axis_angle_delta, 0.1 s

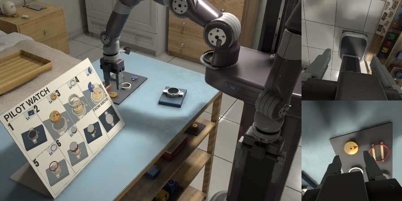R 110 -641 67, 1 1 -100, 1 -100 -1, 54. L 342 69 141, 0 0 -100, 0 -100 0, 94. Base. Camera 1075 197 827, -69 -46 -56, -55 83 0

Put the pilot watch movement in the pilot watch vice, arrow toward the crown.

right position: -0.1 -0.5 -0.1; rotation: -0.90 0.27 0.36 0.6
left position: 0.0 0.0 0.0
base: 0.0 0.0 0.0
